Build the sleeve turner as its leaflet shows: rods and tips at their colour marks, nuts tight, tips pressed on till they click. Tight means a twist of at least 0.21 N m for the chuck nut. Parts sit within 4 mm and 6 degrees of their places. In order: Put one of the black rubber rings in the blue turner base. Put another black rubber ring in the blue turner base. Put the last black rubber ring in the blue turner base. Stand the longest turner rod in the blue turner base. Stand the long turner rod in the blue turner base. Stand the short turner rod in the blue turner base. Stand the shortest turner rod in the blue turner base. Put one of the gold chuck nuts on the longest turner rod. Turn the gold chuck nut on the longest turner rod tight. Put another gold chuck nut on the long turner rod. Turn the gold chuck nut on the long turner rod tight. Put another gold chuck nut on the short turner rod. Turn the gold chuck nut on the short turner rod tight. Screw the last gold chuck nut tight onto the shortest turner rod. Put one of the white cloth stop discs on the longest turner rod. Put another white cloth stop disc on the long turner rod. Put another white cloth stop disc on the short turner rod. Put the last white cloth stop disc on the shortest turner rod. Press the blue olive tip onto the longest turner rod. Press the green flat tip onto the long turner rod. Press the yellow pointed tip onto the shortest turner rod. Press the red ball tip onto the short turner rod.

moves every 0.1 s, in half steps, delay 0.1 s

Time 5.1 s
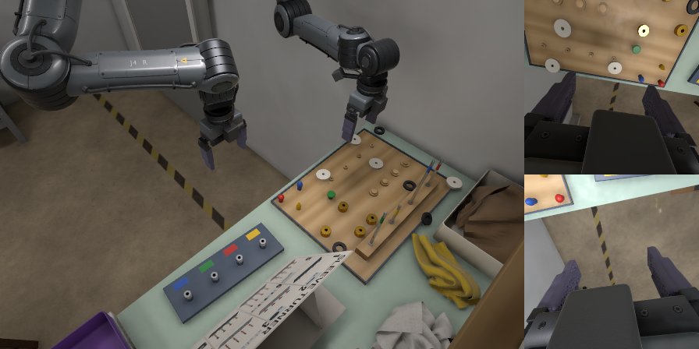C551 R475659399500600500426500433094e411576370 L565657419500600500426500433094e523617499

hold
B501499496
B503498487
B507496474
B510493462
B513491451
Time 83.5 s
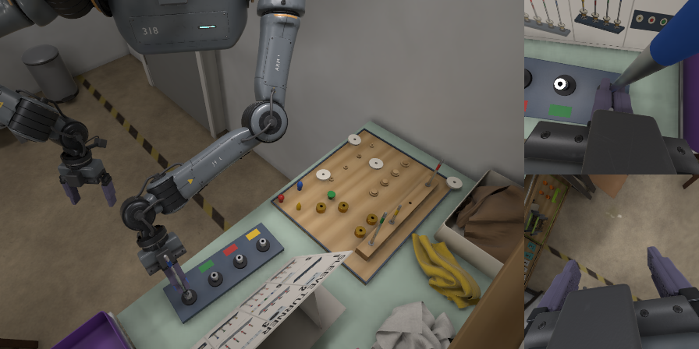C551 R382687384498597475400500509094e315593417 L450698327538578450420501440007e500636406

L500500500
hold
hold
hold
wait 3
L504500501
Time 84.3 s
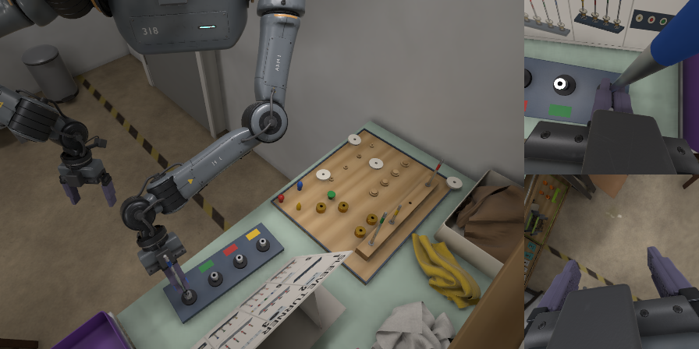C551 R382687384498597475400500509094e315593417 L450698327538578450420501440007e500636406

L506502502
L504504501
L500504500
L500508500
L500510500
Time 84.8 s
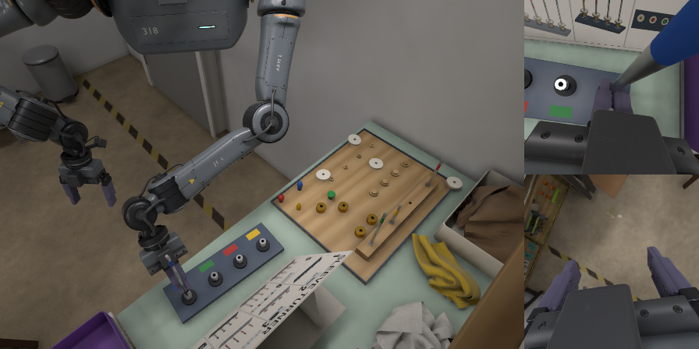C551 R382687384498597475400500509094e315593417 L450698327538578450420500440007e501636406

L500510500
L500510500
L500510500
L500510500
L500510500
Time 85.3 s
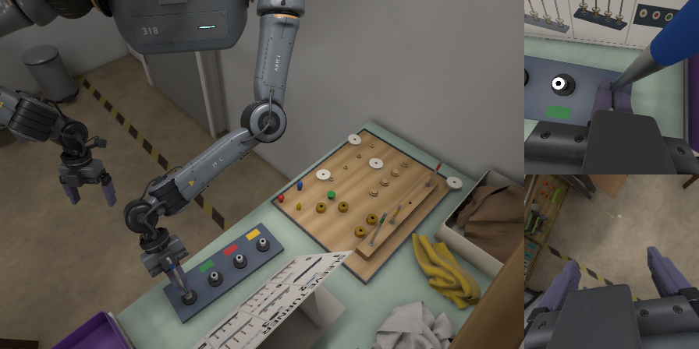C551 R382687384498597475400500509094e315593417 L450701327538578450420501440007e500636406

L501510498
L501510498
L500510500
hold
hold
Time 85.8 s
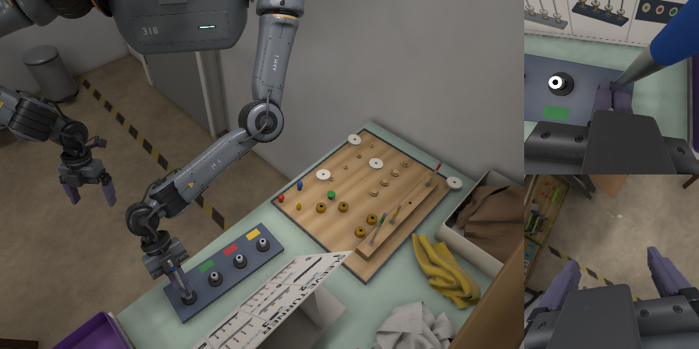C551 R382687384498597475400500509094e315593417 L450704327538578450420501440007e498636407

hold
L500500500
hold
hold
hold
L500500500500500500515
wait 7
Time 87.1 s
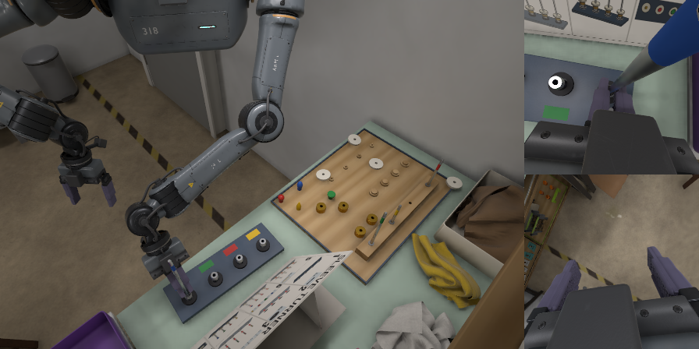C551 R382687384498597475400500509094e315593417 L450704327538578450420501440018e498636407

L499498502
L496494507
L491486514
L484474524
L479464531
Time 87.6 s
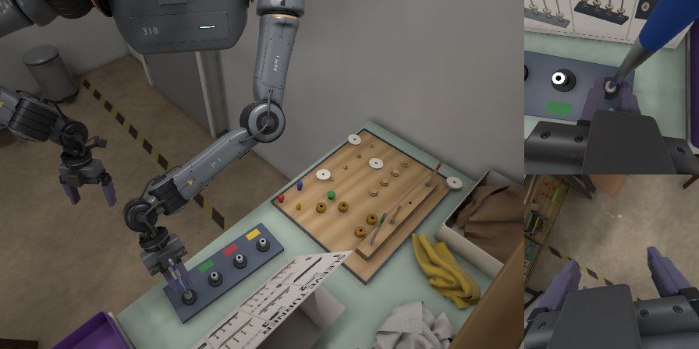C551 R382687384498597475400500509094e315593417 L449701329538578450420501440022e499637407

L491464535500498500500
L510470535500496500500
L536482531500492500500
L560492528500490500500
L581500529500488500500
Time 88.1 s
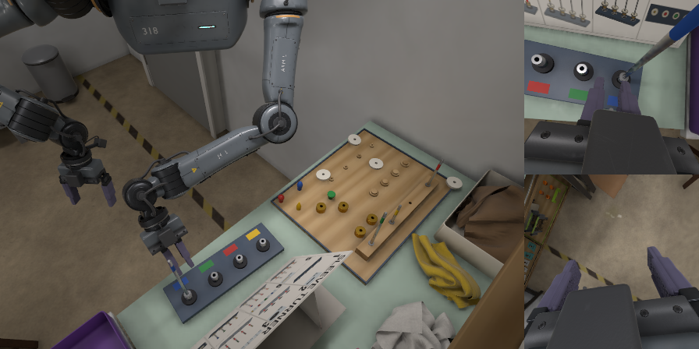C551 R382687384498597475400500509094e315593417 L452694338540578451423500437022e507638407

L594504533500486500500
L598504535501484498500
L599504533501484498500
L599502531500484500500
L603498532500484500500
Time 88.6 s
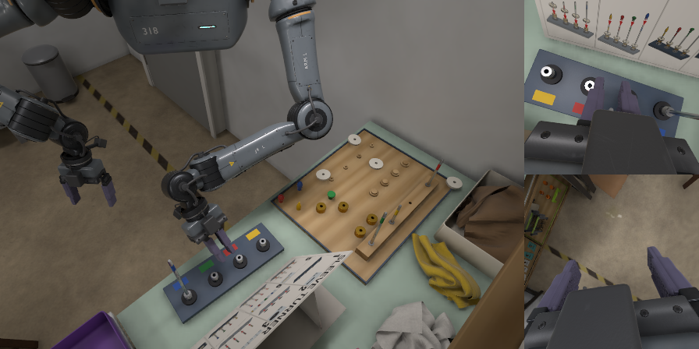C551 R382687384498597475400500509094e315593417 L478694347546578457432500427022e529640412

L603498534501486498500
L601500533501486498504
L599500533500484500500
L599500533500484500500
L601500533500484500500
